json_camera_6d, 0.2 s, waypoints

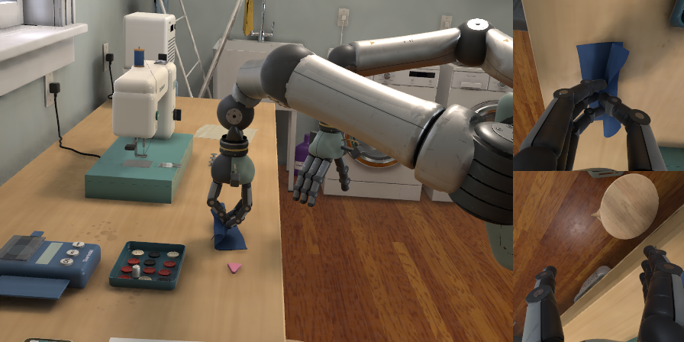R 161 46 1471, -6 95 30, -72 17 -67, 126, tips 0 -75 145, 23 74 147, 0 74 147, -23 74 147. L -57 103 1357, -5 95 31, -100 -5 -2, 0, tips 0 9 144, 23 2 144, 0 -7 148, -23 6 144. Camera 556, 7 -95 -30
{"right": {"position": [0.161, 0.046, 1.471], "rotation": [0.692, 0.262, -0.673, -0.719, 0.168, -0.674], "gripper": 0.126, "thumb": [0.000, -0.075, 0.145], "index": [0.023, 0.074, 0.147], "middle": [0.000, 0.074, 0.147], "ring": [-0.023, 0.074, 0.147]}, "left": {"position": [-0.057, 0.103, 1.357], "rotation": [0.007, 0.311, -0.950, -0.998, -0.050, -0.024], "gripper": 0.000, "thumb": [0.000, 0.009, 0.144], "index": [0.023, 0.002, 0.144], "middle": [0.000, -0.007, 0.148], "ring": [-0.023, 0.006, 0.144]}}

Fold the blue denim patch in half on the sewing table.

{"right": {"position": [0.161, 0.046, 1.471], "rotation": [0.692, 0.262, -0.673, -0.719, 0.168, -0.674], "gripper": 0.126, "thumb": [0.000, -0.075, 0.145], "index": [0.023, 0.074, 0.147], "middle": [0.000, 0.074, 0.147], "ring": [-0.023, 0.074, 0.147]}, "left": {"position": [-0.056, 0.102, 1.359], "rotation": [0.042, 0.312, -0.949, -0.998, -0.039, -0.057], "gripper": 0.001, "thumb": [0.000, -0.001, 0.140], "index": [0.023, 0.002, 0.144], "middle": [0.000, 0.004, 0.144], "ring": [-0.023, 0.005, 0.144]}}
